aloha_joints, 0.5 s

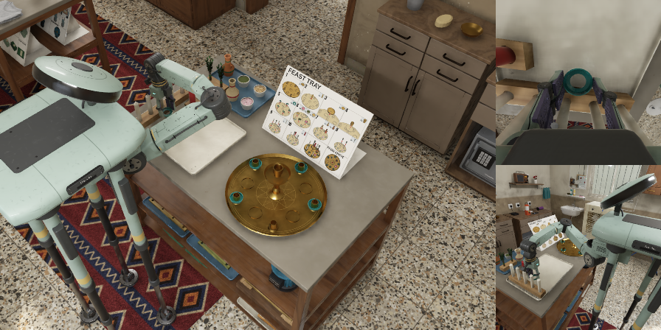R joints 27 107 -87 121 -74 87 -4, 564 222 868, 1 -6 -100, -99 -14 0, 50. Torso joints 617. Base. Camera -315 -1086 2377, 46 43 -78, 69 -73 1
[0.469, 1.872, -1.522, 2.107, -1.295, 1.521, -0.077, 0.41, 0.617, 0.000, 0.000, 0.000]

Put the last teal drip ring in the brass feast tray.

[0.770, 1.907, -1.319, 2.230, -1.168, 1.621, -0.217, 0.34, 0.617, 0.000, 0.000, 0.000]
